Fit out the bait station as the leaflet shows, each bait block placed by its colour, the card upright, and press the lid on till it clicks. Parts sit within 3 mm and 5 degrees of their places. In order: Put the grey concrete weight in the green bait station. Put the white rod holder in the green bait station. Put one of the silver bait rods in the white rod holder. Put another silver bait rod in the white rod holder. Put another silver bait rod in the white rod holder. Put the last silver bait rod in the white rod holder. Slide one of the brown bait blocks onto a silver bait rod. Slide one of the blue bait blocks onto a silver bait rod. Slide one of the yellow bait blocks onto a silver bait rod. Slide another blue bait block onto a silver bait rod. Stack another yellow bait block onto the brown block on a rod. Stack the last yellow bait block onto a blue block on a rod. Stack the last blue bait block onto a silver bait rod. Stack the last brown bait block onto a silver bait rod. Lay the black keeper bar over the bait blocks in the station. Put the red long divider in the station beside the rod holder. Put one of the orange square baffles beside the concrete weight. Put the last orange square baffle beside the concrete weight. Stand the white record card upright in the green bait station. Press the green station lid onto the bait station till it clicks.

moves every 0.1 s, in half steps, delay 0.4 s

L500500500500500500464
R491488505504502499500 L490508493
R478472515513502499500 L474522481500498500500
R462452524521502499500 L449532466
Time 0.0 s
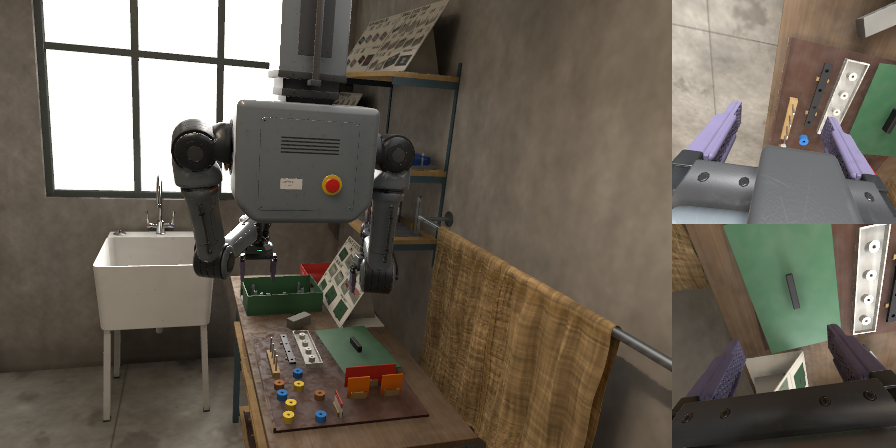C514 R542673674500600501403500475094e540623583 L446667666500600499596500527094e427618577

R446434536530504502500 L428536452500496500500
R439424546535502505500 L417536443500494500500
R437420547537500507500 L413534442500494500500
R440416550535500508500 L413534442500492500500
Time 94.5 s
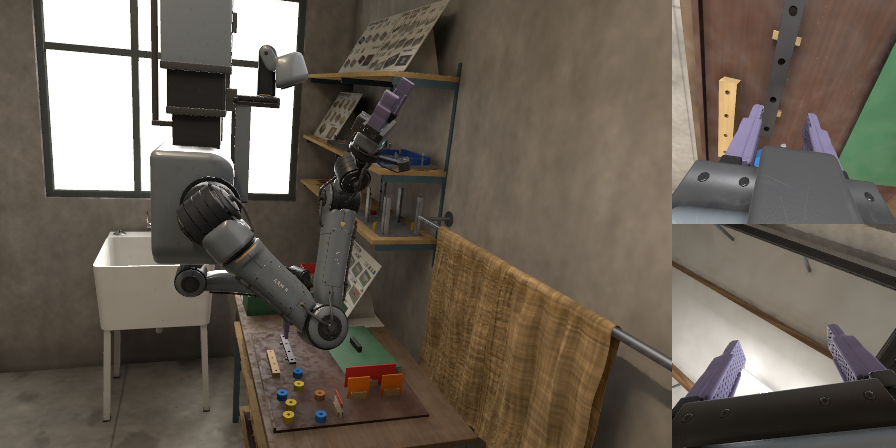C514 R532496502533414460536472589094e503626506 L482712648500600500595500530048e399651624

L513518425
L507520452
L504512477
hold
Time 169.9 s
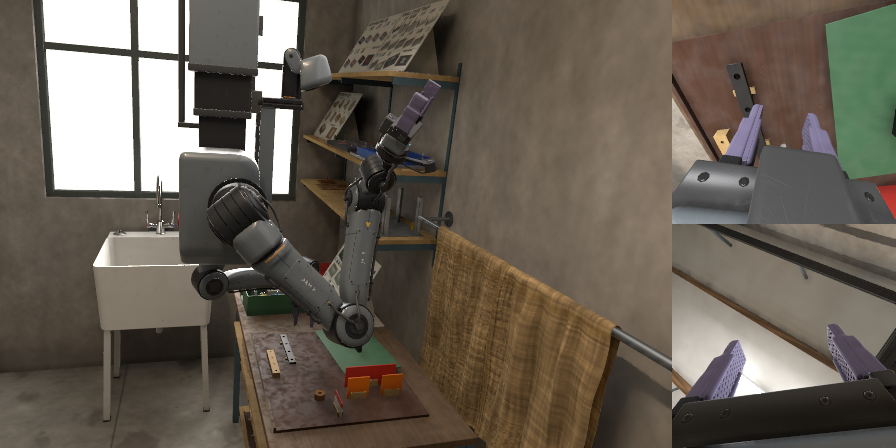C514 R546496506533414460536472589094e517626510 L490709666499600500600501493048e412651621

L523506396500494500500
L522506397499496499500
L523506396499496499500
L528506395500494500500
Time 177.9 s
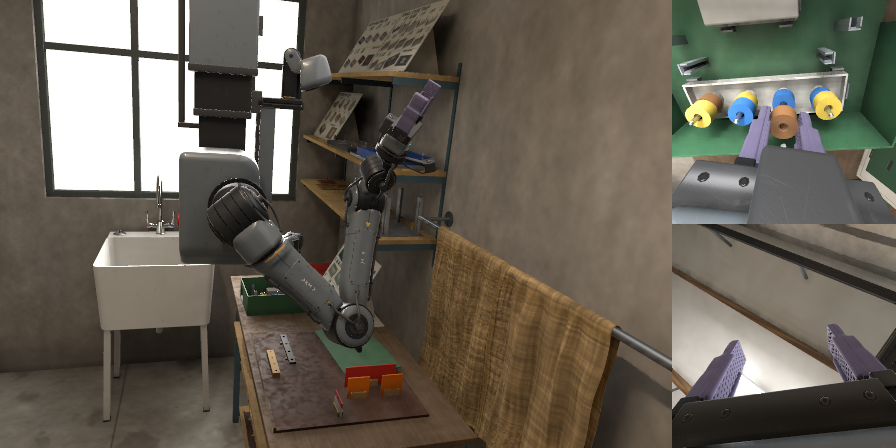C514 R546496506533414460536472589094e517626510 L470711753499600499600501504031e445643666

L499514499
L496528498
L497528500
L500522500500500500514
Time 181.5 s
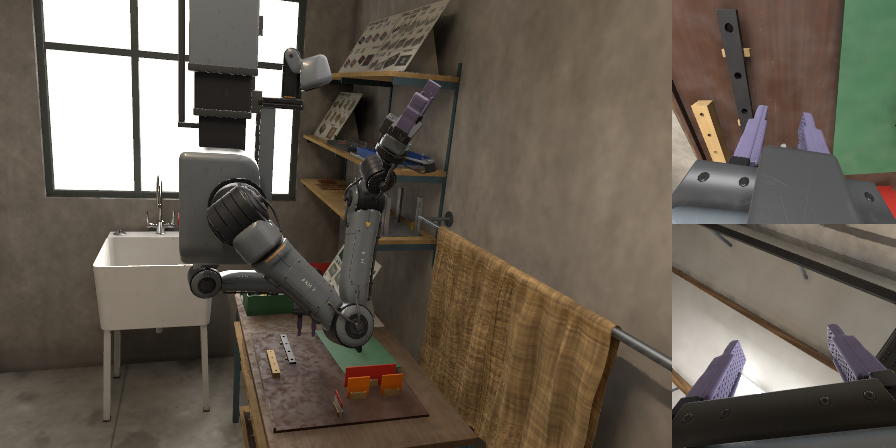C514 R546496506533414460536472589094e517626510 L493713654500600500600500505038e409650621

hold
hold
B500500501
L500500500 B500500511
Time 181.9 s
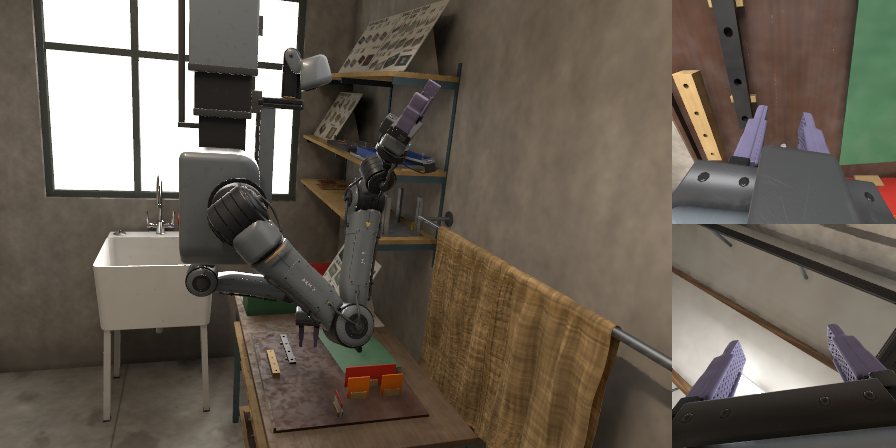C514 R546496506533414460536472589094e517626510 L494716647500600499600500505038e408650622

B500500528
B500500545
B500500553
B500500551
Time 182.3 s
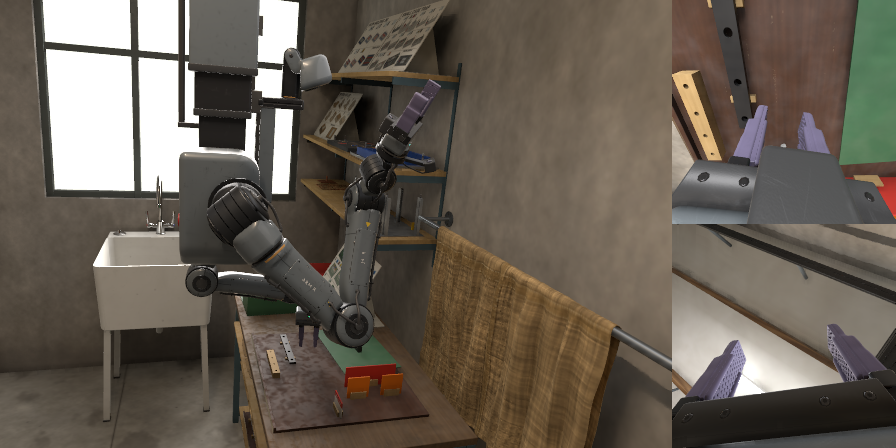C514 R547496507533414460535472589094e518626511 L493715648500600499600500507038e408650621

B500500541
B500500524
hold
hold
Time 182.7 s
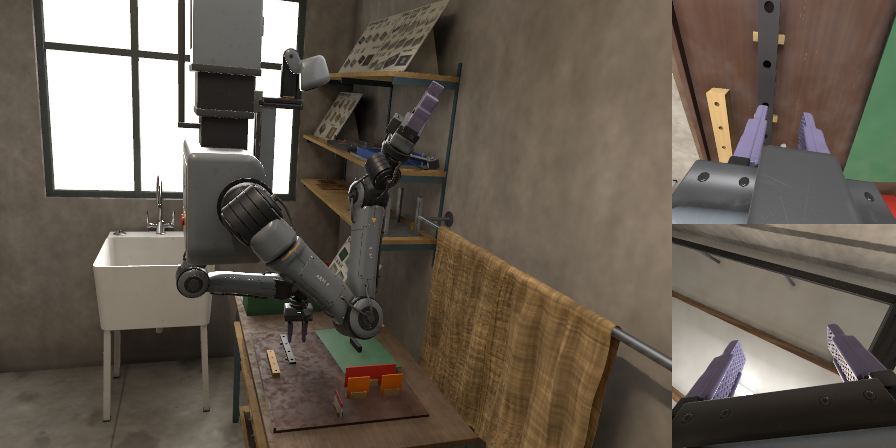C514 R554496522538414465523472593094e523626521 L482715655500600499598500519038e402650618

hold
hold
hold
L499512501
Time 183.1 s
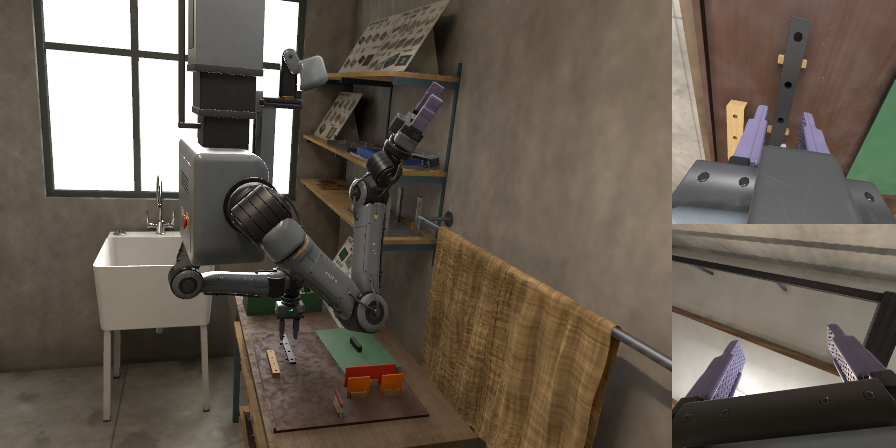C514 R556496530540414467517472594094e526626528 L476715658500600499597500525038e398650615

L497526503
L499538501
L500544500
L500538500500498500500
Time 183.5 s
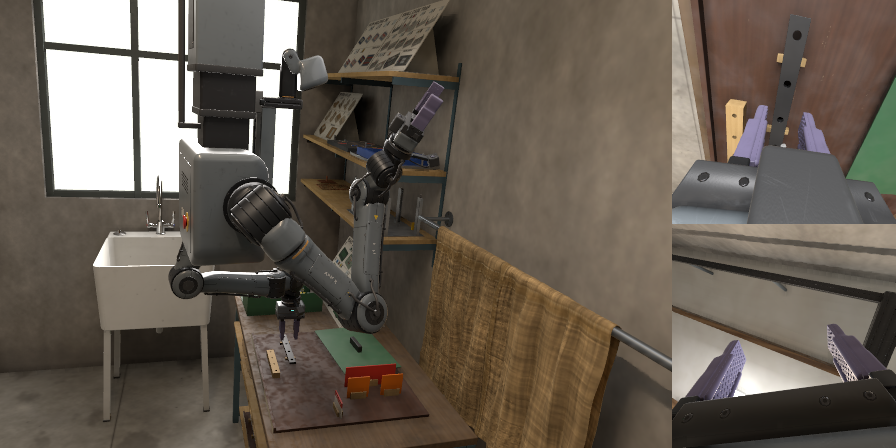C514 R556496530540414467517472594094e526626528 L476717658500600499597500525038e398650615

L499528499
L499514501
L500504500
hold
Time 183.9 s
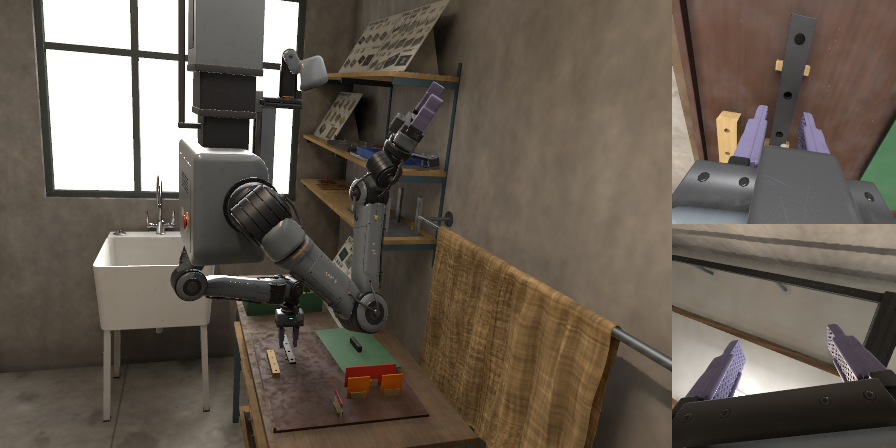C514 R556496530540414467517472594094e526626528 L476725658500600499597500526038e402650611

L500500500500500500462
L500500500
hold
hold
hold
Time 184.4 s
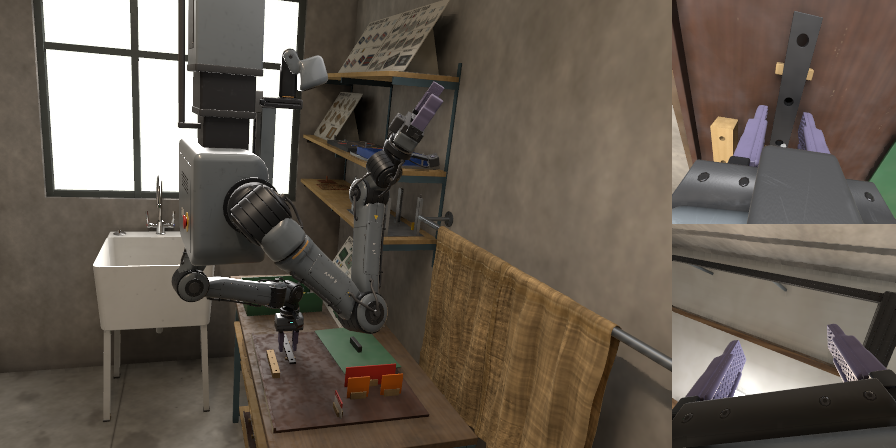C514 R556496530540414467517472594094e526626528 L476727658500600499597500526038e402650611

hold
hold
hold
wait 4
L501478504
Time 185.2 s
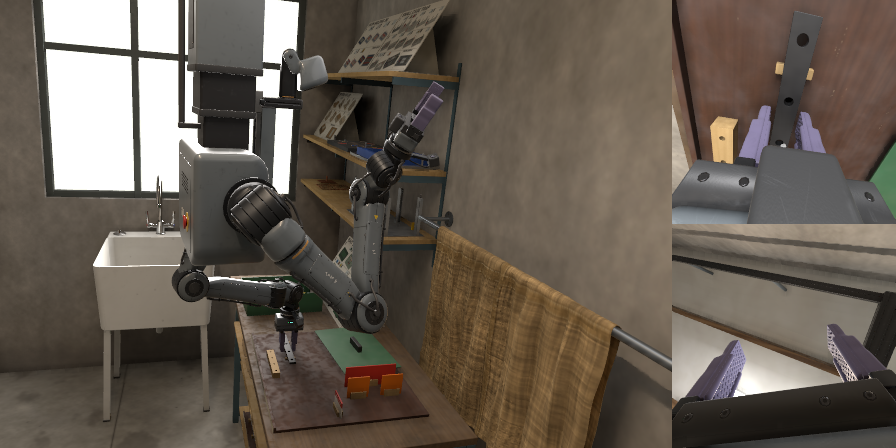C514 R556496530540414467517472594094e526626528 L476727658500600499597500526022e402650611

L501456513500504500500
L496448542500514500500
L492454573500524500500
L490464592500532500500
L487476600500540500500
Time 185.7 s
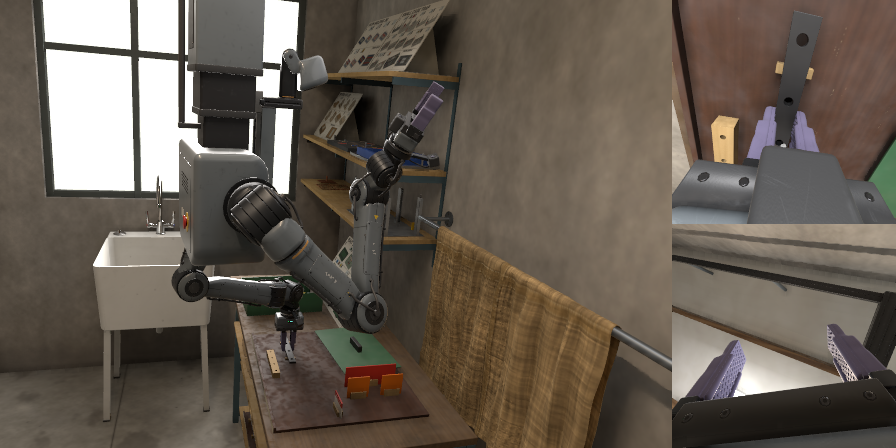C514 R556496530540414467517472594094e526626528 L476724659500600499597500526021e401650612

L485482601501548501500
L485480601501552501500
L485478604500554500500
L486478603500556500500
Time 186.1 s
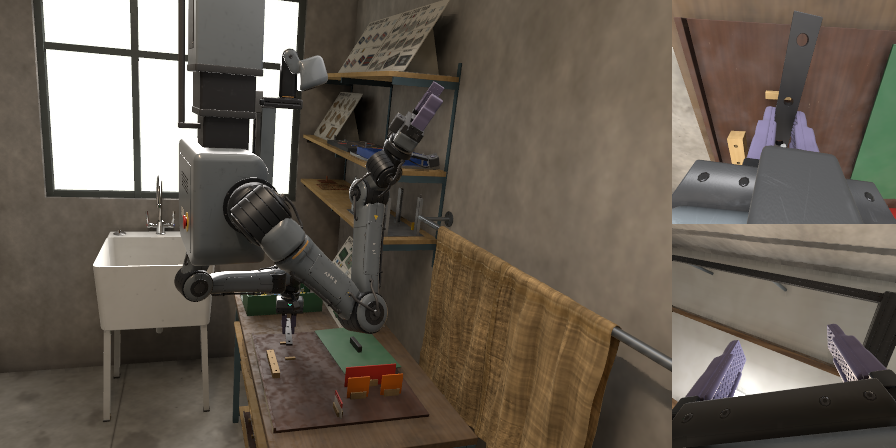C514 R556496530540414467517472594094e526626528 L475715672500600499600500509021e405651614

L485478601501558501500
L485480601501560501500
L485480601501558499500
L485482599501556499500
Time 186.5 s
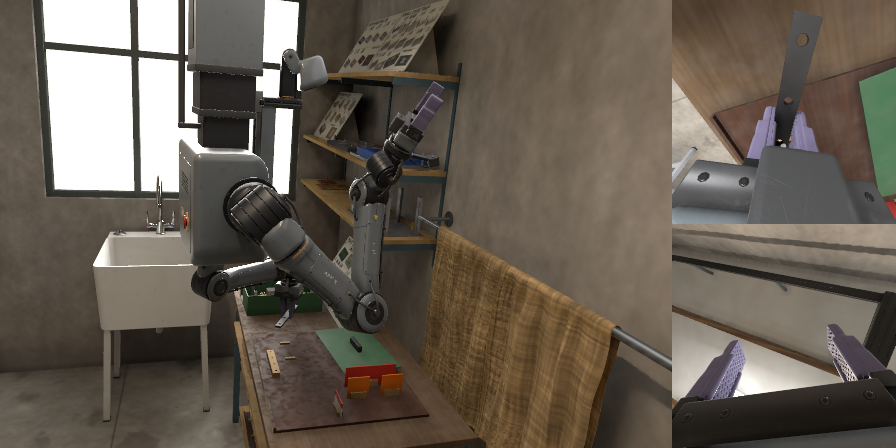C514 R556496530540414467517472594094e526626528 L471710698500600499594499465021e420653625

L482486598500554500500
L481492600500550500500
L482498601500544500500
L485504596503536500500
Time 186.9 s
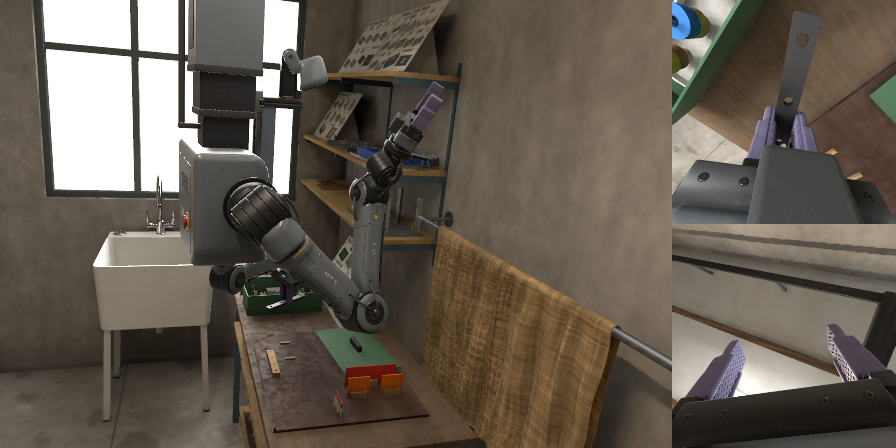C514 R556496530540414467517472594094e526626528 L468706720500600499569500428021e429651641

L490512575503524500500
L494520546500514500500
L496514520
L498504504
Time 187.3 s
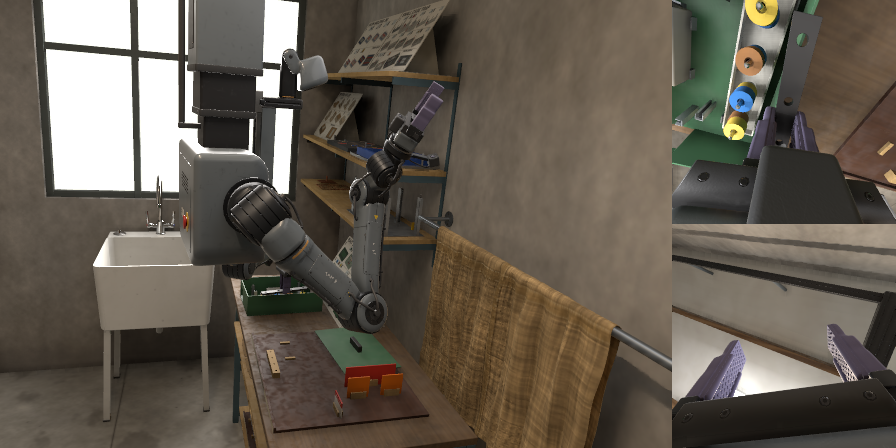C514 R556496530540414467517472594094e526626528 L465705741499600499539499408021e431645661

hold
hold
L501506501
L503514500501500501500
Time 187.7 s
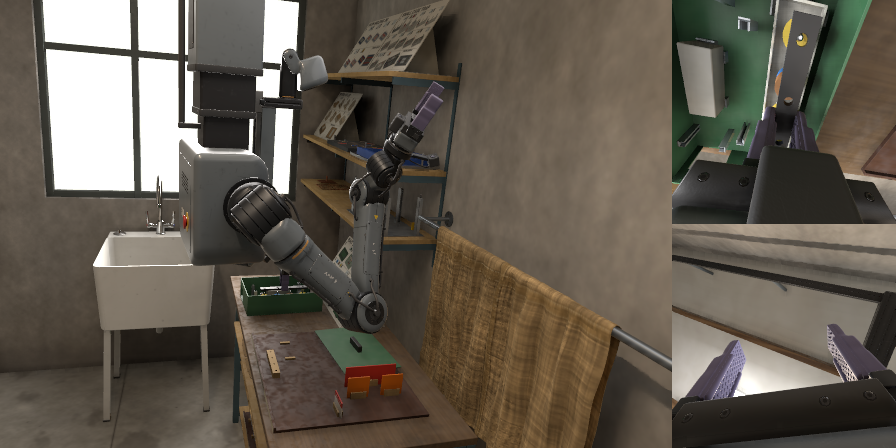C514 R556496530540414467517472594094e526626528 L463708750499600499530499405021e431641668

L501518499
L500520500
L500520500
L501518501
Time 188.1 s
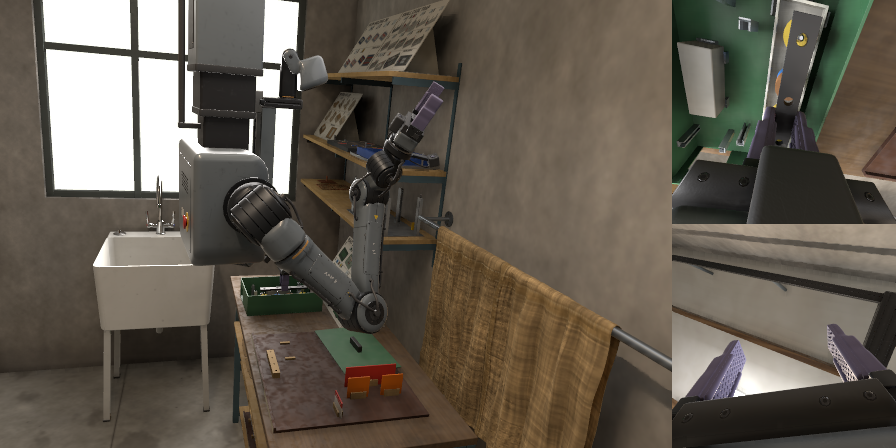C514 R556496530540414467517472594094e526626528 L464709750499600499530500405021e431641668

hold
L500502500
hold
hold
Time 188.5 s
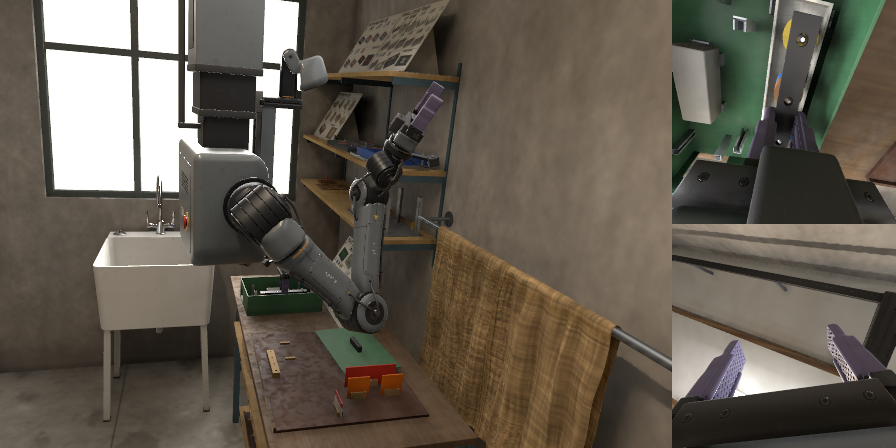C514 R556496530540414467517472594094e526626528 L464714750499600500530500405021e430640669

L501500499500500500514
L501500499500500500510
hold
hold
hold
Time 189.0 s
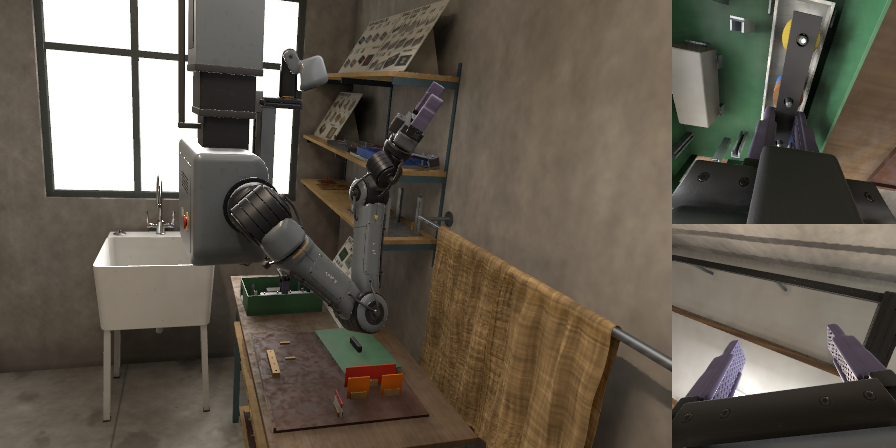C514 R556496530540414467517472594094e526626528 L464714750499600500530500405021e430640669

hold
hold
hold
R500496500 L500494500
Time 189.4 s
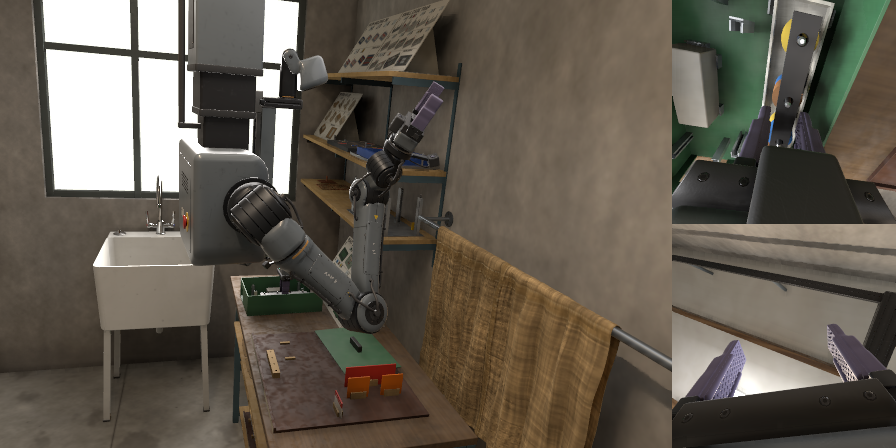C514 R556496530540414467517472594094e526626528 L464714750499600500530500405031e430641669

R500482500e500482500 L500482500e499482501
R500466500e500466500 L500468500e499464501
R500458500e500458500 L500458503e500456500
R500462500e499462499 L500462500e500458500
R500474500e497472497 L501474499e499468501
R500490500 L500490500
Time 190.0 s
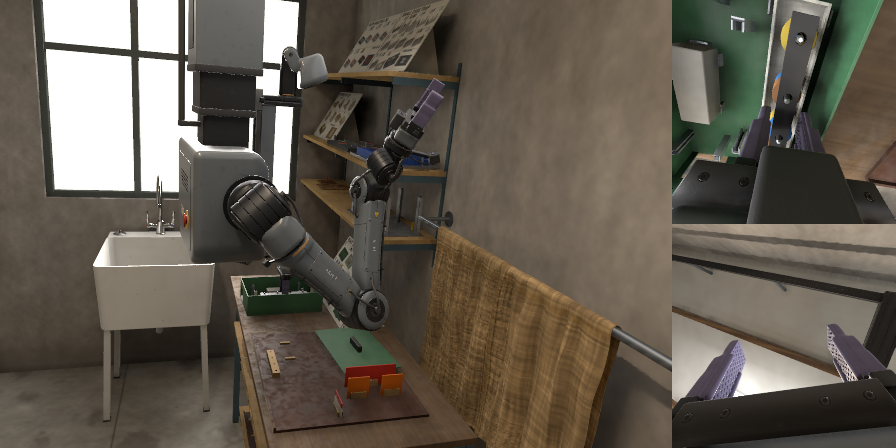C514 R556492530540414467517472594094e527622528 L464710750499600500530501405031e430637669

hold
hold
hold
hold
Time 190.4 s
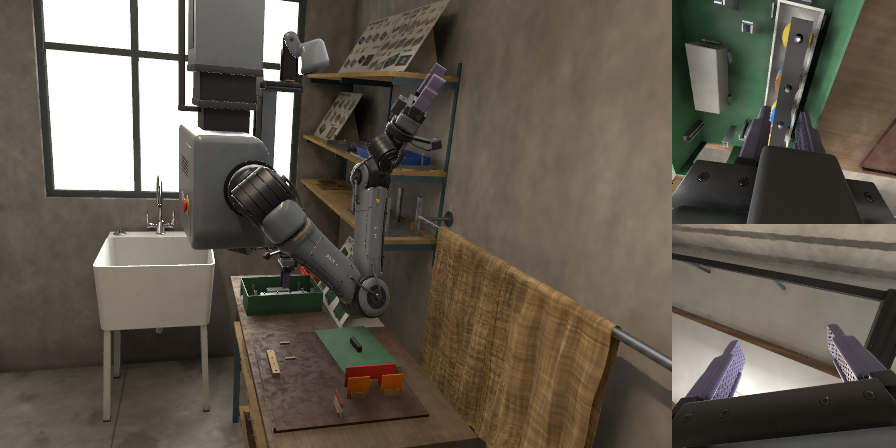C514 R556486530540414467517472594094e526616528 L464705750499600500530500405031e430630670

B502500500
B510499500
B524497500
B539495500
B550494500
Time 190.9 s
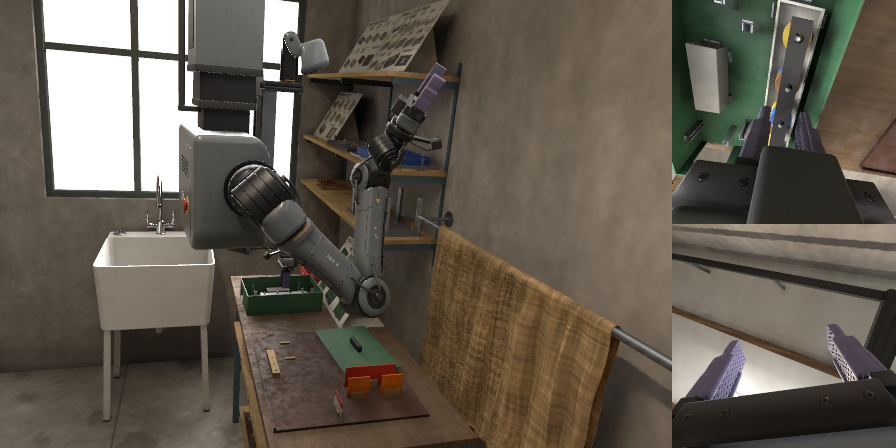C514 R556486530540414467517472594094e527616528 L464705750499600500530500405031e430631670

B556494500
R500500500 B556493500
B553494501
B546495501
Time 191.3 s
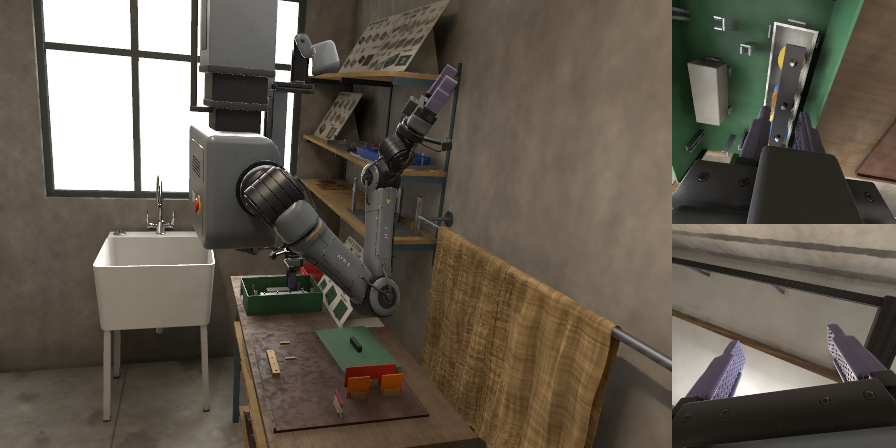C514 R568486533540414468517472594094e542616532 L476705753499600500530500405031e445631674

B534496500
B520497500
hold
hold
